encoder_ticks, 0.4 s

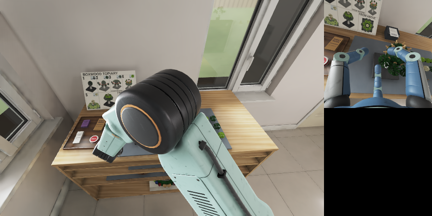R joints -37 31 112 72 -56 71, 561 199 1005, 85 -31 -42, -43 -87 -23, 51, tips 0 -33 146, 29 17 146, -29 17 146. Torso joints 269. Base. Head -20 42. Camera 52 182 1526, 70 -25 -67, -34 -94 0
1631,2396,3325,2867,1414,2854,51,0,-33,146,29,17,146,-29,17,146,269,0,0,2048,1821,2526

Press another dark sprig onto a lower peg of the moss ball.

1713,2293,3383,2748,1646,2970,57,0,-37,146,32,18,147,-32,18,146,269,0,0,2048,1822,2527
